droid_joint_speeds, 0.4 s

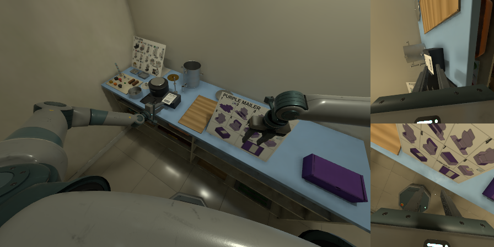R joints 94 52 -107 132 77 -77 83, 465 -236 240, 7 0 -100, 0 -100 0, 56. L joints 58 52 -105 89 -49 -33 41, 734 321 92, 90 -26 -35, -33 10 -94, 26. Torso joints 872. Base. Head 12 54. Camera 127 16 767, 57 12 -81, 21 -98 0

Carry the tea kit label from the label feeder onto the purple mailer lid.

[0.00, 0.00, 0.00, 0.00, 0.00, 0.00, 0.00, 0.56, -0.01, 0.00, 0.02, -0.02, -0.04, 0.02, 0.03, 0.80, 0.000, 0.000, 0.000, 0.000, 0.00, 0.00]
